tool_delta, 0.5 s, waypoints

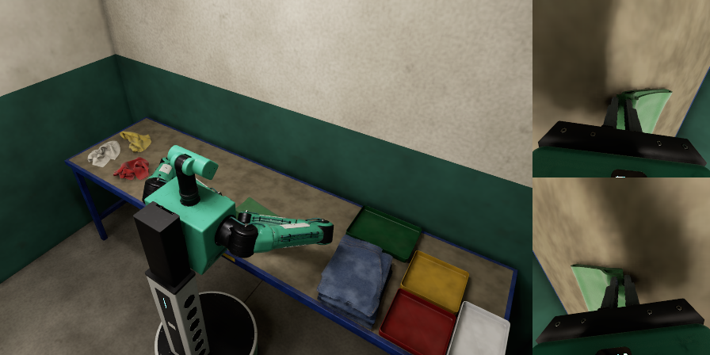R -30 1447 1327, 35 84 41, -54 54 -64, 12. L -194 1447 1473, 36 84 41, 54 -54 64, 12. Base. Camera 1470, 0 63 78, 100 0 0

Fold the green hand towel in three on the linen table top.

R500496499500500500491 L499504499500500500490 B500500500
